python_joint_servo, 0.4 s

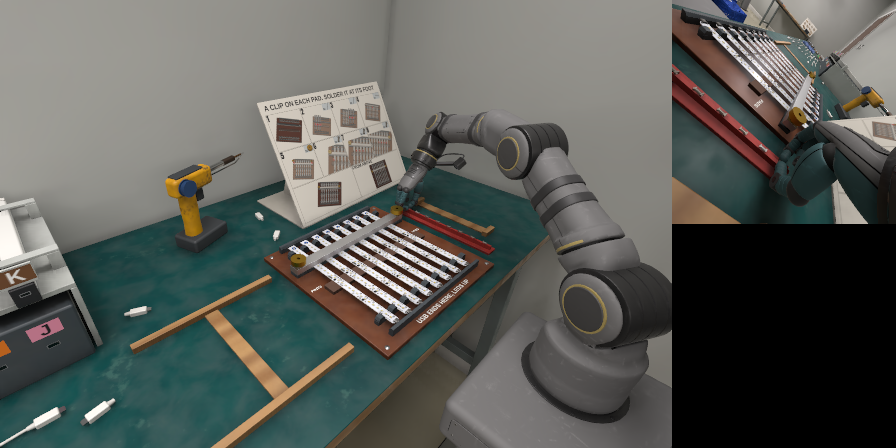R joints 29 52 -2 54 35 92 -120, 519 -163 2, 0 0 -100, 9 100 0, 0, tips 15 32 90, 16 46 92, 5 37 59. Torso joints 378. Base. Camera 58 531 450, 62 -59 -52, -68 -73 2
arm.servo_j([0.507, 0.910, -0.043, 0.941, 0.607, 1.603, -2.097])
arm.gripper.move(0.000)
arm.move_thumb(0.015, 0.032, 0.090)
arm.move_index(0.016, 0.046, 0.092)
arm.move_middle(0.005, 0.037, 0.059)
torso.move(0.378)
base.move(0.000, 0.000, 0.000)

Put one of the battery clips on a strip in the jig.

arm.servo_j([0.506, 0.876, -0.040, 0.921, 0.606, 1.645, -2.064])
arm.move_thumb(0.016, 0.035, 0.089)
arm.move_index(0.016, 0.041, 0.090)
arm.move_middle(0.005, 0.037, 0.055)
